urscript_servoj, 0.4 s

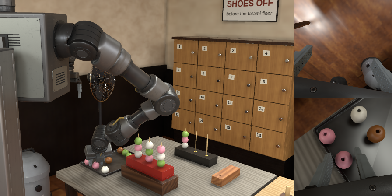R joints 43 44 -119 111 24 -48 -116, 375 -185 34, 52 30 -80, 50 -87 0, 40. L joints 52 -16 -14 60 4 -113 18, 650 44 277, 0 0 -100, 0 100 0, 110. Torso joints 930. Camera -961 -617 658, 96 14 -23, 15 -99 1
servoj([0.7550, 0.7611, -2.0688, 1.9459, 0.4134, -0.8440, -2.0248]) # right
rq_move(162) # right
servoj([0.8990, -0.2782, -0.2451, 1.0408, 0.0629, -1.9706, 0.3094]) # left
rq_move(0) # left
set_torso([0.930])

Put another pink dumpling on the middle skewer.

servoj([0.7468, 0.7554, -2.0684, 1.9280, 0.4160, -0.8331, -2.0232]) # right
